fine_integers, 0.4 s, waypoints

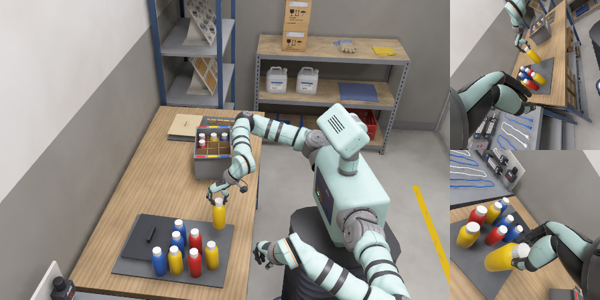R 472 -80 253, 0 0 -100, 99 -11 0, 25, tips 12 16 104, 18 53 105, 4 54 105. L 363 282 341, 4 -4 -100, -50 86 -6, 12, tips 12 -27 105, 17 -52 105, 4 -51 106. Base. Camera 554 993 1307, -8 -80 -60, -99 11 -1
47153,-8042,25297,23442,20899,27,2492,1237,1572,10428,1782,5285,10520,366,5363,10508,36309,28213,34061,-8074,30015,-794,1182,1215,-2713,10484,1750,-5163,10539,353,-5146,10562,0,0,0

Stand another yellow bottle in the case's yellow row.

46671,-15820,30198,24421,19305,91,1026,1366,3139,10068,1766,4229,10143,398,4858,10295,36281,28147,34081,-8075,30012,-781,1172,1215,-2692,10488,1752,-5156,10539,355,-5152,10560,2,13,1
